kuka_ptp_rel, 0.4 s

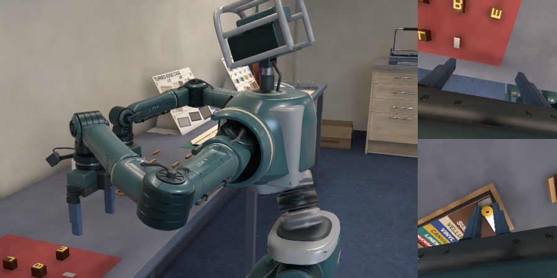R joints 95 17 -100 84 -84 83 -9, 488 -35 34, 0 -1 -100, 97 -25 0, 20. L joints 119 92 -104 126 -82 102 34, 311 388 115, 0 0 -100, -2 -100 0, 109. Torso joints 334. Base. Camera -267 1193 557, 35 -90 -26, -93 -36 0

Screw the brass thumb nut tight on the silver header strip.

R: PTP_REL {A1 0.28, A2 0.05, A3 -0.42, A4 -0.20, A5 0.73, A6 -0.44, A7 30.56}
R: GRIP(9.9)
